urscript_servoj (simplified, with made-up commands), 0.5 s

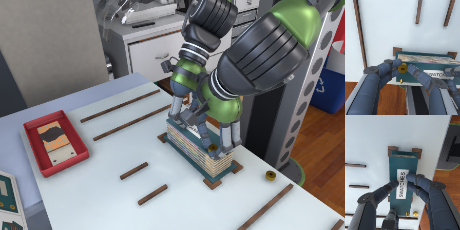R joints -46 15 58 -33 -43 -125, 462 117 94, 0 0 -100, -98 -18 0, 15, tips 0 -16 144, 12 16 146, -12 16 146. L joints 10 6 70 39 -86 73, 481 222 97, 1 0 -100, -1 -100 0, 10, tips 0 17 145, 12 -10 146, -12 -10 146. Torso joints 815. Base. Camera 748 465 446, -46 -66 -60, -81 59 -3
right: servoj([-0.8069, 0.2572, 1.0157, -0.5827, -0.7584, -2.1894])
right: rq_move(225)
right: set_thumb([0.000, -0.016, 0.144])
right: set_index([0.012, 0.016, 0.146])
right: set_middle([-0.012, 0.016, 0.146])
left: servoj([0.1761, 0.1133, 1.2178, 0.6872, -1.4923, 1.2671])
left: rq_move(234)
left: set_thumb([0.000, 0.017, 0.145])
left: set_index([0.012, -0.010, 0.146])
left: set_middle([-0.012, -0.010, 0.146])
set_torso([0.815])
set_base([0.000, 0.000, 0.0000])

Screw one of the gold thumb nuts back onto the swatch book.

right: servoj([-0.8078, 0.2581, 1.0071, -0.5871, -0.7540, -2.1844])
right: rq_move(219)
right: set_thumb([0.000, -0.017, 0.144])
right: set_index([0.012, 0.017, 0.146])
right: set_middle([-0.012, 0.017, 0.146])
left: servoj([0.1241, 0.2524, 1.0339, 0.4724, -1.8058, 0.7457])
left: rq_move(255)
left: set_thumb([0.000, 0.009, 0.142])
left: set_index([0.012, -0.005, 0.144])
left: set_middle([-0.012, -0.005, 0.144])
set_base([0.000, 0.000, -0.0001])
